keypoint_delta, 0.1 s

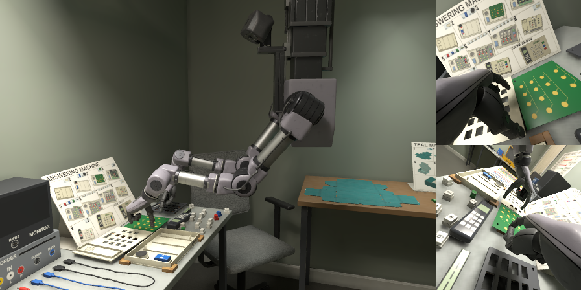R -234 500 1476, -4 100 -7, -48 -8 -87, 0, tips 33 78 94, 27 112 121, 5 40 64, -11 37 59, -27 36 54. L -309 493 1258, 4 98 17, 97 0 -23, 55, tips 15 1 125, 25 -95 125, 5 -44 74, -11 -40 66, -27 -38 59. Base. Camera 543, 0 14 99, 100 1 0

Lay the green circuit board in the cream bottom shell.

R500500501t500500500i500499501m500500500r500500500l500500500 L500500500505501500496501502t500500500i500501501m500500500r500500500l500500500 B498504500
